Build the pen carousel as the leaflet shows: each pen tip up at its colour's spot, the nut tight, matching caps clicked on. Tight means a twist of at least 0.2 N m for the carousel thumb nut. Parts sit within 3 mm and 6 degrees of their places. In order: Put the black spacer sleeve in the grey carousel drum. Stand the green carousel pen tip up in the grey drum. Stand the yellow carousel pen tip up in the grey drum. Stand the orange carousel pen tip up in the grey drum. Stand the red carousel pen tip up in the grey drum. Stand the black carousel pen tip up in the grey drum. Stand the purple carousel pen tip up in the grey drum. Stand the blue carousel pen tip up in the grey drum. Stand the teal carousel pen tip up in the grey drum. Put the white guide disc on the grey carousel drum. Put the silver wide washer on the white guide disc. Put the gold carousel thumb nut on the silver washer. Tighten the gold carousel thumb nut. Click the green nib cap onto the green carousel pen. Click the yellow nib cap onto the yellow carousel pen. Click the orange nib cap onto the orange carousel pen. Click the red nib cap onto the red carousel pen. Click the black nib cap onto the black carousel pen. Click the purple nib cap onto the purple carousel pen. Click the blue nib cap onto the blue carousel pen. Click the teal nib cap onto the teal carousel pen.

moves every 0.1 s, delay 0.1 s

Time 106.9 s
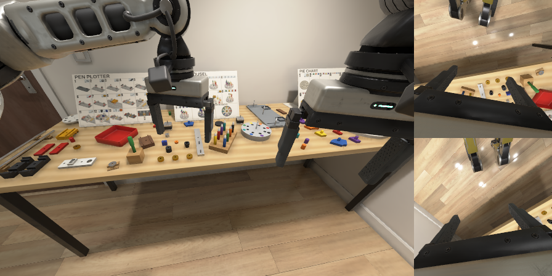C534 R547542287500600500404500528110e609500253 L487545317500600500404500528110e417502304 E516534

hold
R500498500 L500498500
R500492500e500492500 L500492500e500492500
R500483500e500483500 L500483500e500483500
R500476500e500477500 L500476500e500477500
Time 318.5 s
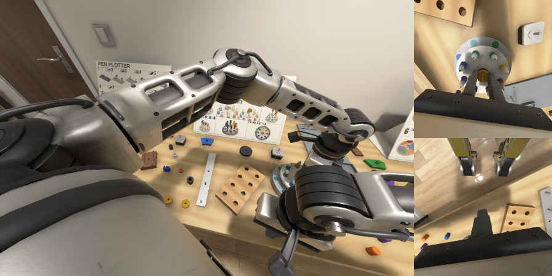C545 R539599267500600500410500543000e603523241 L581604308500600500569500572024e513527319 E540545

L500500500500548500500
L500500500500553500500
L500500500500554500500
L500500500500554500500
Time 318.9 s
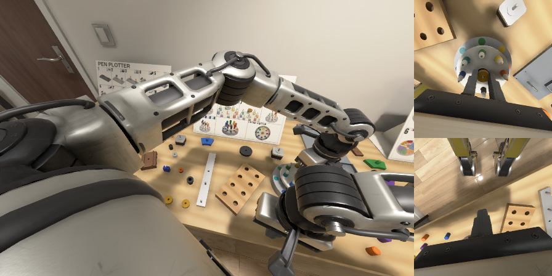C545 R539599267500600500410500543000e603523241 L581604308500600500598500521024e512529319 E540545

L500500500500554500500
L500500500500553500500
L500500500500553500500
L500500500500554500500
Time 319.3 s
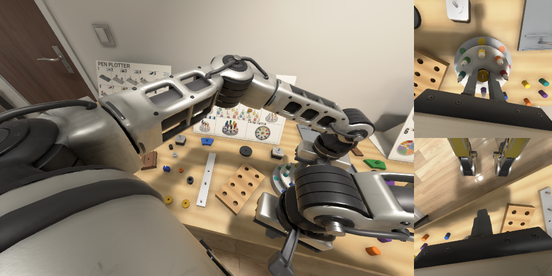C545 R539599267500600500410500543000e603523241 L581604308500600500584500446024e512530320 E540545

L500500500500554500500
L500500500500554500500e500498500
L500500500500554500500
L500500500500554500500
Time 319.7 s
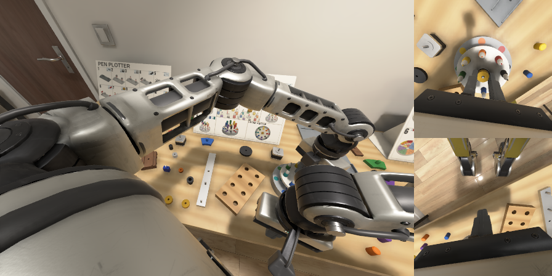C545 R539599267500600500410500543000e603523241 L581604308500600500511500401024e512531320 E540545

L500500500500554500500
L500500500500553500500
L500500500500553500500
L500500500500554500500
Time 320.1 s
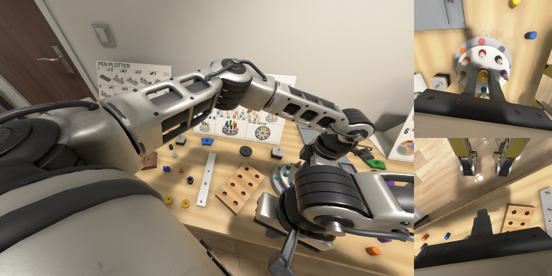C545 R539599267500600500410500543000e603523241 L581604308500600500445500416024e512532320 E540545

L500500500500554500500
L500500500500554500500
L500500500500554500500
L500500500500554500500
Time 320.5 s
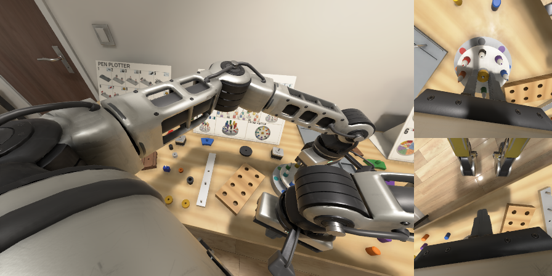C545 R539599267500600500410500543000e603523241 L581604308500600500402500479024e512533320 E540545

L500500500500554500500
L500500500500553500500
L500500500500553500500
L500500500500554500500
